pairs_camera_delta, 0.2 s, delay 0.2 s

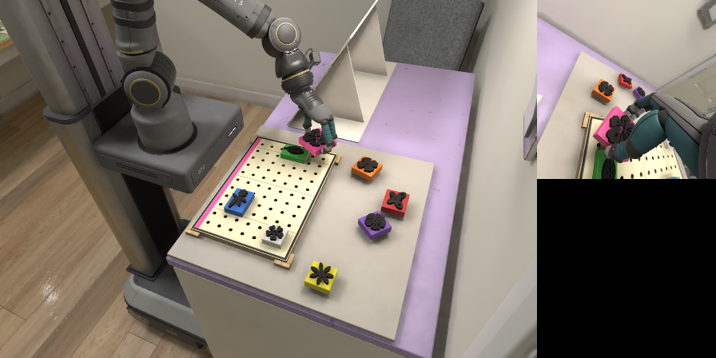R 105 -83 816, 7 69 72, 54 58 -61, 53, tips 13 5 105, 17 70 105, 3 71 105. Camera 608, -7 -71 -70

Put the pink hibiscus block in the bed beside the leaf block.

position x=-91 y=-20 z=+28 rotation rx=+2.1 ry=+31.8 rz=+32.4 grip=-15 thumb thumb_x=+0 thumb_y=+20 thumb_z=-2 index index_x=+0 index_y=-13 index_z=-2 middle middle_x=+0 middle_y=-5 middle_z=-1
